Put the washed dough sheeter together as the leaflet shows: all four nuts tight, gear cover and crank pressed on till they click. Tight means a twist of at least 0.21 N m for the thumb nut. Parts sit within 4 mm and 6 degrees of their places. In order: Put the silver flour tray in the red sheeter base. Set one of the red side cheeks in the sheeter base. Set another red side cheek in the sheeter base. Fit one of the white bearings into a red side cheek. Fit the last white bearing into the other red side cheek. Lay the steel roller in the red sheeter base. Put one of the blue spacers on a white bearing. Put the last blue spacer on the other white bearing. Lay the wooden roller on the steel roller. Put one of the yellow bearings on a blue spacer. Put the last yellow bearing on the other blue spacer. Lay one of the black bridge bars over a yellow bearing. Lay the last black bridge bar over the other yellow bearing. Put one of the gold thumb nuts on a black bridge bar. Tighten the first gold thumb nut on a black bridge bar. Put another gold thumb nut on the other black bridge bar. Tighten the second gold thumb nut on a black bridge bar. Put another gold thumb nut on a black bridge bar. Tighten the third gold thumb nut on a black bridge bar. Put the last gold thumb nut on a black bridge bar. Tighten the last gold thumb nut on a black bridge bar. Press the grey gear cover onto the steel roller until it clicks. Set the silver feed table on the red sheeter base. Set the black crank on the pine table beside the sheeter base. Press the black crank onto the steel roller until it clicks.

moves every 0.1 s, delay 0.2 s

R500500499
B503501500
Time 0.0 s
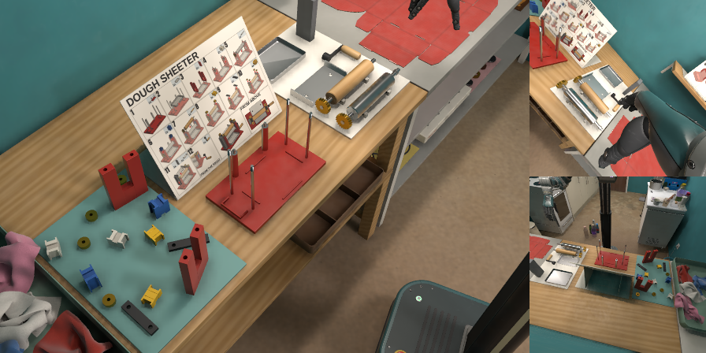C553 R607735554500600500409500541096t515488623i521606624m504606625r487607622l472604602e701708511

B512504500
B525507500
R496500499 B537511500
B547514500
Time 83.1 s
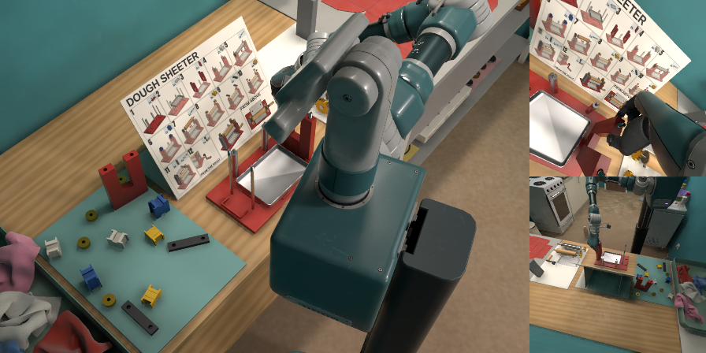C553 R511767505511599488425516564018t515522624i515565625m506545562r490543556l478541551e588667470

R500503498
hold
hold
R500498499
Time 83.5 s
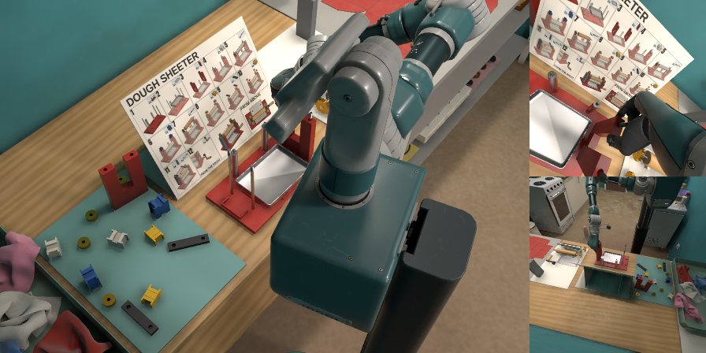C553 R511768505511599488425516564018t515522624i515565625m506545562r490543556l478541551e587667471

hold
hold
R499498498
R499500498500500500500t503534487i506469487
Rt500515496i502486496
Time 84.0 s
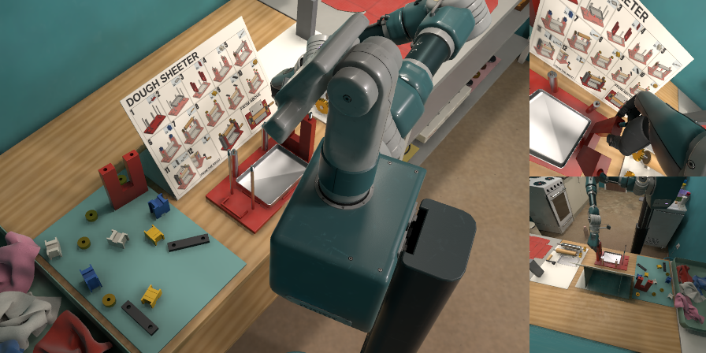C553 R511768505511599488425516564018t515522624i515565625m506545562r490543556l478541551e587667471

Rt500499500i500501500
Ri500501500
Rt500499500i500502500
Rt500499500i500502500
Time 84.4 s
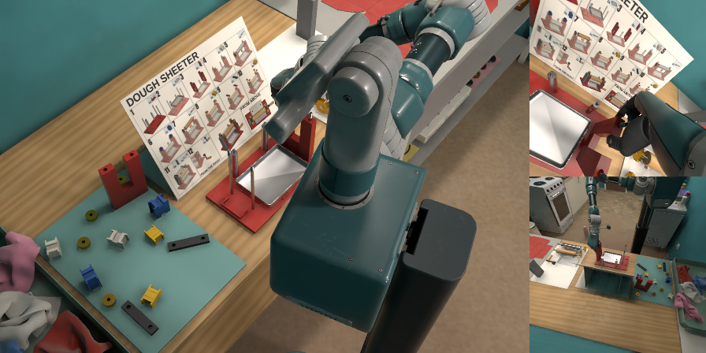C553 R511768505510599488425515564020t515521624i515566625m506545562r490543556l478541551e587667471

Rt500497500i500504500
Rt501494500i500509500m500500502r500499502l500499504
Rt500497500i500507500m500499509r500498506l500499503
Rt500499500m500499508r500499504l501498506
Rt500502500m500499510r500499506l501499504
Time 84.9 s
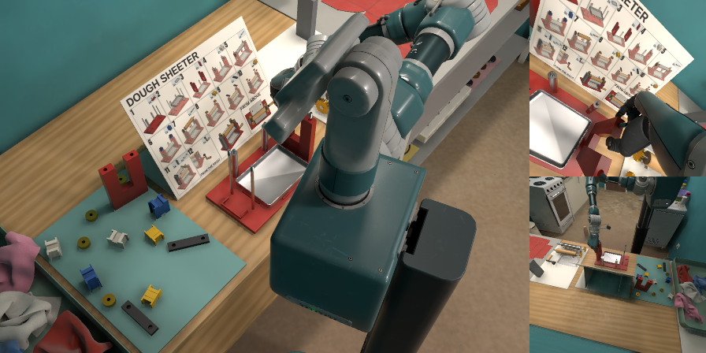C553 R511768505511599488425516564027t515516624i515572625m506545563r490543556l478541552e587667471

Rm500500505r500499505l501499504
Rr500498503
Rr500500502
Rr500500501
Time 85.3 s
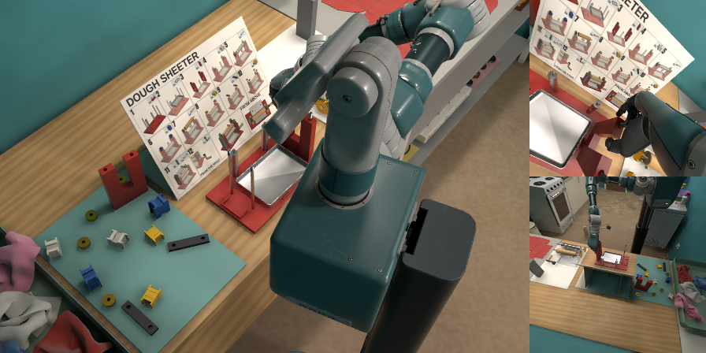C553 R511768505511599488425516564029t515516624i515576625m506543574r490541564l479539558e587667471

hold
R500497498
R501491496
R502482495
R502472496
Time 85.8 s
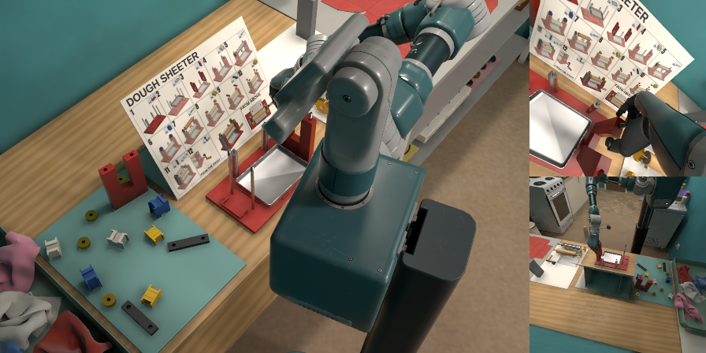C553 R511768505511599488425516564029t515517624i515576625m506544574r490540566l479539559e587667471

R500465497
R495463495
R488468490500497500500i500501500
R478478483500491500500
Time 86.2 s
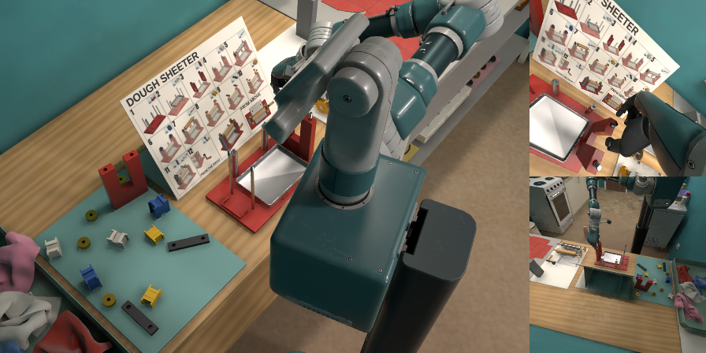C553 R512758504511599488425516564029t515517624i515577625m506544574r490540566l479539559e591664468

R471488477500486500500
R466494473500483500500
R465497471500483500500t500499500
R462497469500484501500
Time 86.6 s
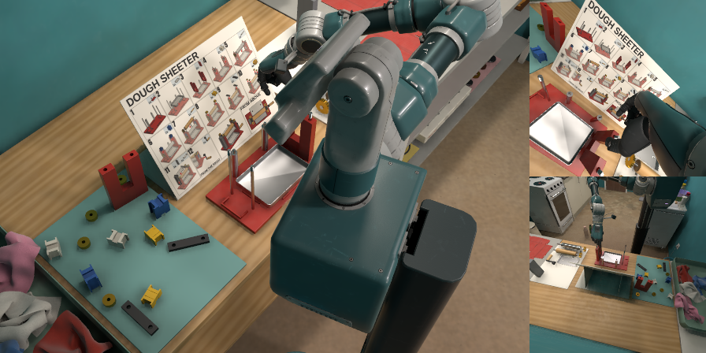C553 R503748497512599490417516554029t515517624i515577625m506544574r490540566l479539559e591663467

R462497467500484501500
R462497467501484500500
R463498468501483500500
R464499468500483500500
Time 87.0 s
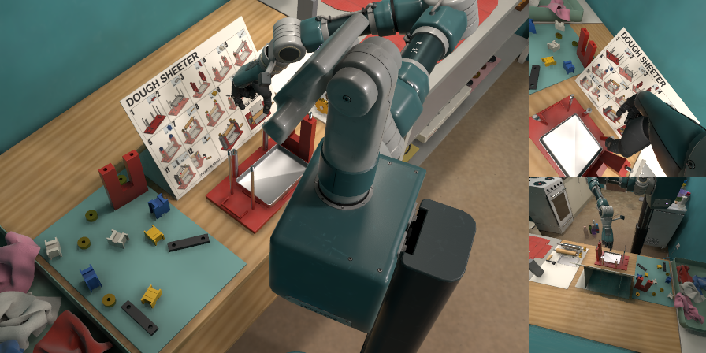C553 R489747485513599493407515533030t515516624i515577625m506544574r490540566l479539559e584668473

R464499469500484501500i500501500
R464498469500484501500
R464498470501484501500
R463498470501484500500
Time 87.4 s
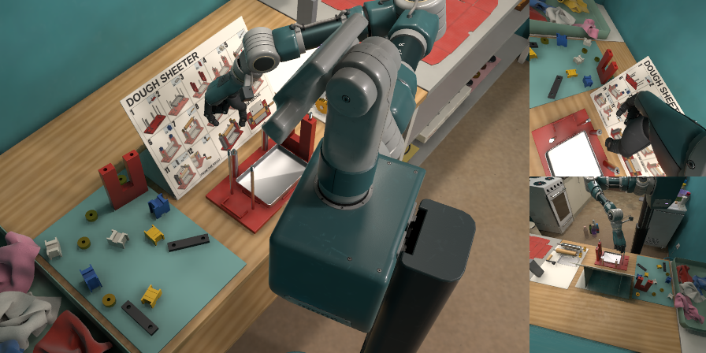C553 R476747474515599497402515514030t515516624i515578625m506544574r490540566l479539559e572675480

R462498469501484500500t500499500e459517511
R462499469500483500500
R462499473500484501500
R461502479500485501500
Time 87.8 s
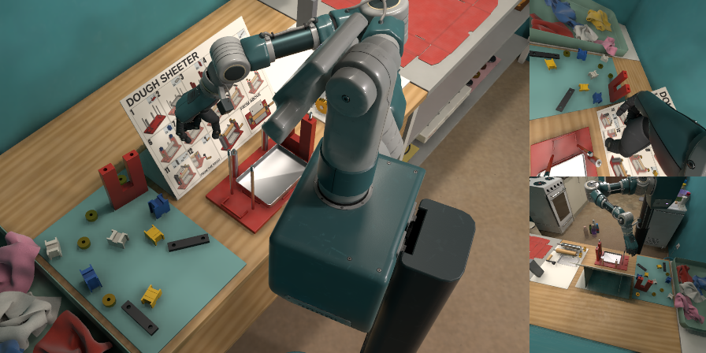C553 R461746463515599501401515492030t515516624i515578625m506544574r490540566l479539559e557684485

R458502486500486501500
R456504493500487500500
R455505497500487500500
R456506499501487500500
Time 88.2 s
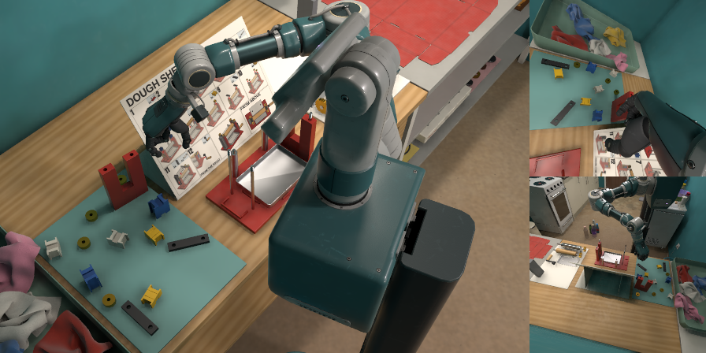C553 R443747454513599504406514468031t515515624i515578625m506544574r490540566l479539559e539690486

R456507499501487501500e455508491
R455507499500487501500e454506489
R455508499500487501500
R455509498501487500500
